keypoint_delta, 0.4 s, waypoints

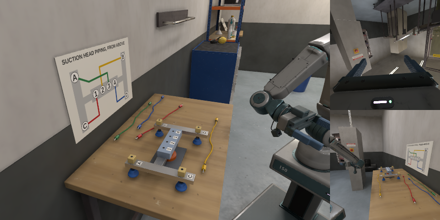R 460 333 468, 49 7 -87, 87 -5 48, 110. Base. Camera 525, 0 46 89, 100 0 0

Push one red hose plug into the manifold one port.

R498501499501501499501500499 B574500500
